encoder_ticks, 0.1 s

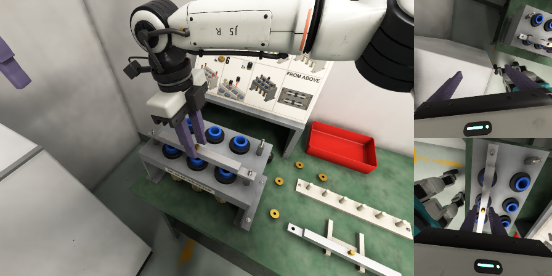R joints 104 -6 -101 71 -71 94 9, 427 45 238, -8 -18 -98, 91 -41 0, 35. L joints -18 125 35 94 125 -99 23, 399 389 427, 0 0 -100, 0 -100 0, 128. Torso joints 408. Base. Head 3 49. Camera 148 4 593, 65 4 -76, 5 -100 0
3232,1982,895,2857,1240,3121,2149,35,1849,3470,2446,3116,3466,917,2309,128,408,0,0,2048,2083,2608

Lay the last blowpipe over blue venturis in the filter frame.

3255,1982,913,2847,1255,3146,2143,35,1848,3471,2446,3116,3466,917,2308,128,408,0,0,2048,2085,2609
